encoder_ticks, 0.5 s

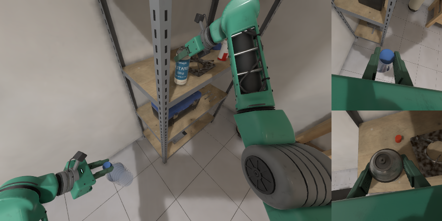R joints -3 81 7 33 58 -97 -4, 796 -73 812, 55 51 -66, 68 -73 0, 67. L joints 23 -39 52 110 85 -124 171, 403 236 533, 50 -50 -71, -71 -71 0, 30. Torso joints 104. Base. Head 0 50. Camera 277 0 1043, 64 0 -77, 0 -100 0
2009,2973,2123,2421,2713,942,1998,67,2310,1609,2634,3303,3011,638,3994,30,104,0,0,2048,2049,2616

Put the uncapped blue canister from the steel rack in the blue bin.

2077,2725,2325,2625,2874,704,2148,58,2310,1609,2634,3303,3011,638,3994,21,104,0,0,2048,2050,2617
